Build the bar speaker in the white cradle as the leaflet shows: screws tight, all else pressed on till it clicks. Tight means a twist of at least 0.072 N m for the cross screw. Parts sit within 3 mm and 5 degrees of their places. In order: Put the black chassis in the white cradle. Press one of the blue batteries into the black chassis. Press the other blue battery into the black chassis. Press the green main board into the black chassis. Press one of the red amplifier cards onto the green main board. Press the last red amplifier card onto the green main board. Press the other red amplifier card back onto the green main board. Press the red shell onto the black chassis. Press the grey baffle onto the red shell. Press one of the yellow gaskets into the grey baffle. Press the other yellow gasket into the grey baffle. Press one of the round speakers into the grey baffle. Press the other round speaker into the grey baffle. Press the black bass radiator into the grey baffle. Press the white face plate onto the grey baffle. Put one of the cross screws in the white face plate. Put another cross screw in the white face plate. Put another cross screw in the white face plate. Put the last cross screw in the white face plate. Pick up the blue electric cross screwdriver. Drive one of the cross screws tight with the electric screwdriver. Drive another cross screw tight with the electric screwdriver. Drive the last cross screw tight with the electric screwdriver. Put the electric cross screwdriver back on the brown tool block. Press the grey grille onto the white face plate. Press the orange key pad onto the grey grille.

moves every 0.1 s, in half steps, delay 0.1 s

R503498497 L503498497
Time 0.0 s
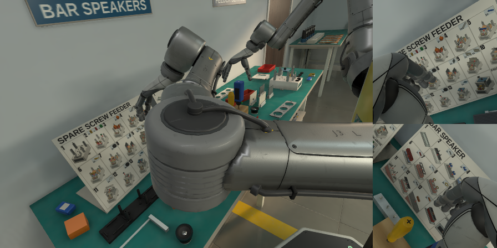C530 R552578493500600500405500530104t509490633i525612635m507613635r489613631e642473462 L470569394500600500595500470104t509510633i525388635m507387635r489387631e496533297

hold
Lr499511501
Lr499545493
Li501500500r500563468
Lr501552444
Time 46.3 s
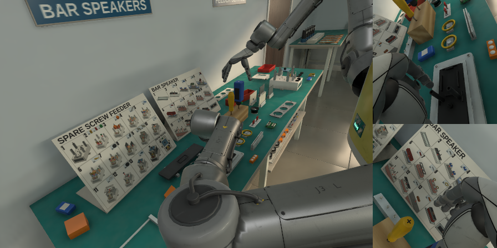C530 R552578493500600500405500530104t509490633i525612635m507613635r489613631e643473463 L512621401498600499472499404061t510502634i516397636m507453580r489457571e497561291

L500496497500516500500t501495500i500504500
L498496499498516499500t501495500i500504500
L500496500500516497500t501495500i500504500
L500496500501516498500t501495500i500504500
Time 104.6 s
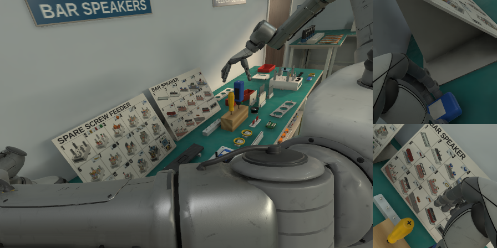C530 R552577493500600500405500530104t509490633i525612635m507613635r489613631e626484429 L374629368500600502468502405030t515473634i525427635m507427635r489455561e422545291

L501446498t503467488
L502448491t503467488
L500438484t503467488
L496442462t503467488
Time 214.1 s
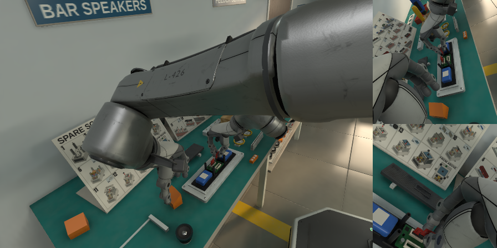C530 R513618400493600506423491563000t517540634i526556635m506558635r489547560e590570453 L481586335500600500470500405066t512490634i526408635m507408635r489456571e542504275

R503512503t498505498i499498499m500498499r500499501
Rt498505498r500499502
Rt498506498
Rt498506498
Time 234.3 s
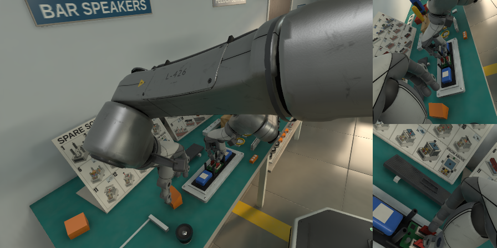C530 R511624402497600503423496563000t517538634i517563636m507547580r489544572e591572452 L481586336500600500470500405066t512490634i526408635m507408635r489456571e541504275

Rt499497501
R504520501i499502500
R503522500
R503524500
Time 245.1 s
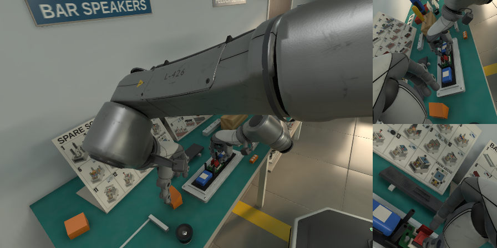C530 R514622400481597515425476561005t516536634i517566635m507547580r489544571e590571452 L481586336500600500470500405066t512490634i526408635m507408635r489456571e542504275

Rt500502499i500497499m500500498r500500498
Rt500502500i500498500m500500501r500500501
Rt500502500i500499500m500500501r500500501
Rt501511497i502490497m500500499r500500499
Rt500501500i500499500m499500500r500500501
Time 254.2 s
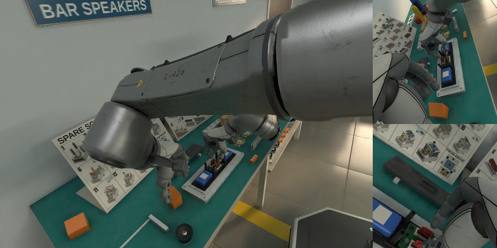C530 R511623402498600502423497563012t515530634i516570635m507547580r489543572e589566454 L481586336500600500470500405066t512490634i526408635m507408635r489456571e542504275

hold
Rt500497500i500504500
Rt499493500i500507500
Rt499494500
hold
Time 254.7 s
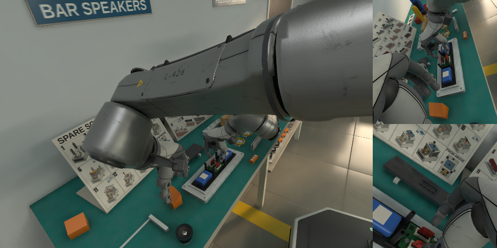C530 R511623402498600502423497563021t514525634i516576635m507547580r489543572e589567454 L481586336500600500470500405066t512490634i526408635m507408635r489456571e542504275

hold
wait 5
R503502503
R503506503
R502512501
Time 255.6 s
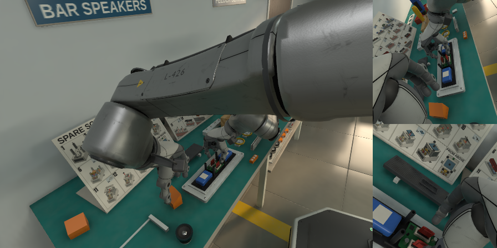C530 R511624402498600502423497563022t514524634i516577635m507547580r489543572e589567454 L481586336500600500470500405066t512490634i526408635m507408635r489456571e542504275

R503514500e498500493
R503514500
R503514500
R503512500
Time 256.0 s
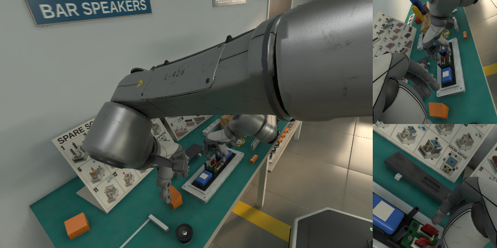C530 R511627402498600502423497563022t514524634i516577635m507547580r489543572e589568454 L481586336500600500470500405066t512490634i526408635m507408635r489456571e542504275

R504508501
R504504501
hold
hold
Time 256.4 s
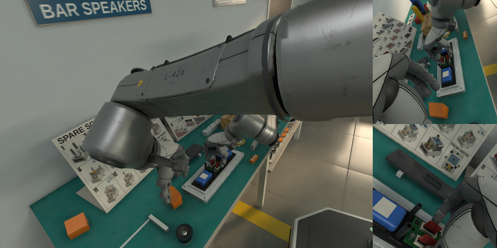C530 R511629402498600502423497563022t514524634i516577635m507547580r489543572e589568454 L481586336500600500470500405066t512490634i526408635m507408635r489456571e542504275

hold
Rt501505500i500498500
Rt501506500i500496500
hold
Ri500496500
Ri499500500r500500499
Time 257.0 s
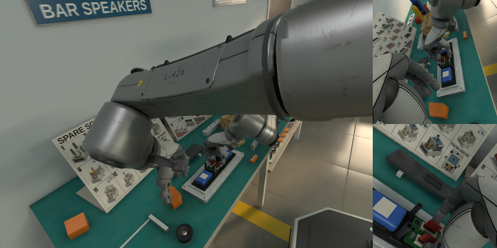C530 R511629402498600502423497563016t515529634i517574635m507547580r489543572e589568454 L481586336500600500470500405066t512490634i526408635m507408635r489456571e542504275

Ri500501500m500500499
Rt500502500i500499500r500500498
Rm500500499
Rm500500499
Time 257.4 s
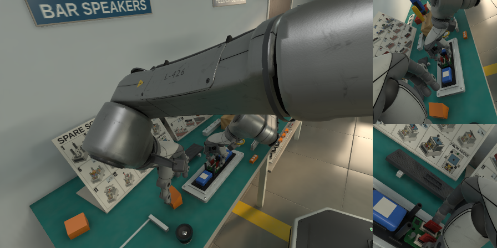C530 R511629402498600502423497563015t515529635i516574636m507547578r489543570e589568454 L481586336500600500470500405066t512490634i526408635m507408635r489456571e541504275

hold
Rt500502499
Rt500501500i500497500m500500502r500500502
hold
Rt500501500
Ri500497499
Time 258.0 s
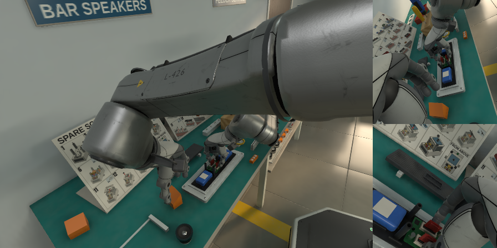C530 R511629402498600502423497563015t515529635i516573636m507547580r489543571e589568454 L481586336500600500470500405066t512490634i526408635m507408635r489456571e541504275

Rt501502499
Rt501503499
Ri500497500
hold
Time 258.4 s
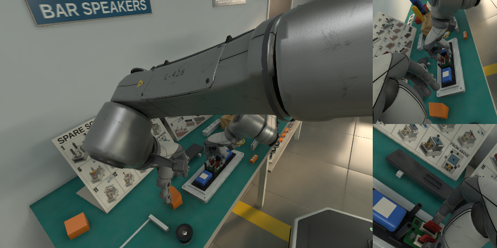C530 R511629402498600502423497563015t515529634i516572635m507547580r489543572e589568454 L481586336500600500470500405066t512490634i526408635m507408635r489456571e541504275

R503496500t501504499
R503494500i500496499
R502494501
R502496501
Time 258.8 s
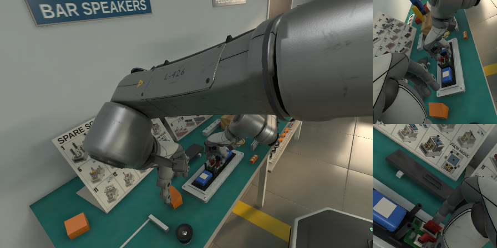C530 R511628402498600502423497563014t515529634i516572636m507547580r489543572e589568454 L481586336500600500470500405066t512490634i526408635m507408635r489456571e542504275

Ri500496499
hold
Rt501505499
Ri500496499
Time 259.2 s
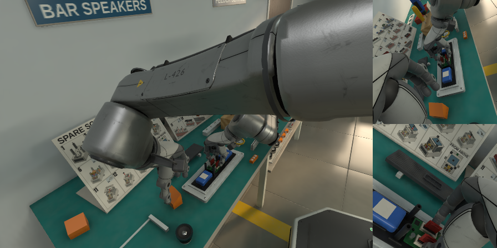C530 R511628402498600502423497563014t515529634i516572635m507547580r489543572e589568454 L481586336500600500470500405066t512490634i526408635m507408635r489456571e542504275

hold
hold
Rt500499501
Rt500498501
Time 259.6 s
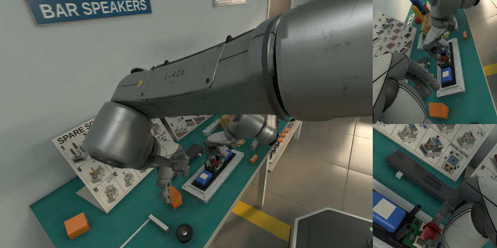C530 R511628402498600502423497563009t516533633i516570635m507547580r489543572e589568454 L481586336500600500470500405066t512490634i526408635m507408635r489456571e542504275

Rt500497501i500498500
Ri500499500
Rt499496500i500502500
Ri500503500
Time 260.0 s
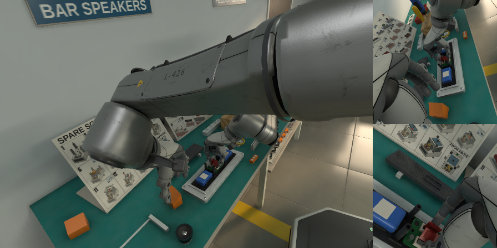C530 R511628402498600502423497563012t515530634i516570635m507547580r489543572e589568454 L481586336500600500470500405066t512490634i526408635m507408635r489456571e542504275

Ri500503500
Rt500501500i500501500
Rt500497500i500504500
Rt499496500i500505500
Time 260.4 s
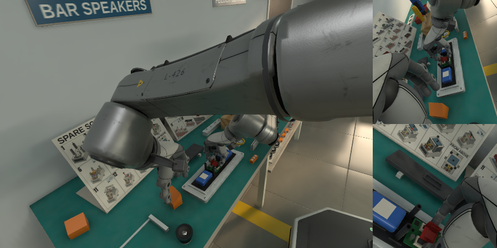C530 R511628402498600502423497563016t515528634i516573635m507547580r489543572e589568454 L481586335500600500470500405066t512490634i526408635m507408635r489456571e542504275

hold
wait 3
Rt500499500i500501500
hold
hold
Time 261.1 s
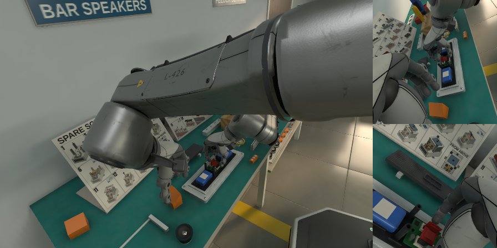C530 R511628402498600502423497563023t514523634i517579635m507547580r489543572e589568454 L481586336500600500470500405066t512490634i526408635m507408635r489456571e542504275

hold
R503490500
R503484500
R503476503
R503472503
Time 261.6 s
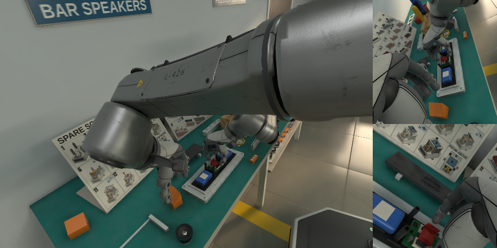C530 R511625402497600502423497563023t514523634i517579635m507547580r489543572e589567454 L481586336500600500470500405066t512490634i526408635m507408635r489456571e541504275

R503468500
R503468500
R502466501
R502468501e492480501
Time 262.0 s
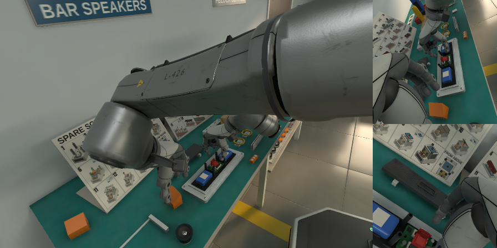C530 R511619402497600502423497563023t514523634i517579635m507547580r489543572e588565455 L481586336501600500470500405066t512490634i526408635m507408635r489456571e542504275

R502474501
R503482500
R503490500
R503494500
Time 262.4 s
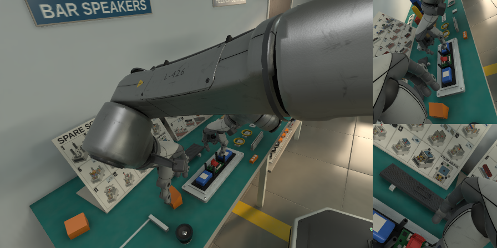C530 R511615402498600502423497563023t514523634i517579635m507547580r489543572e587562456 L481586336500600500470500405066t512490634i526408635m507408635r489456571e541504275

hold
hold
R503498500500496500500
R503500500500494500500
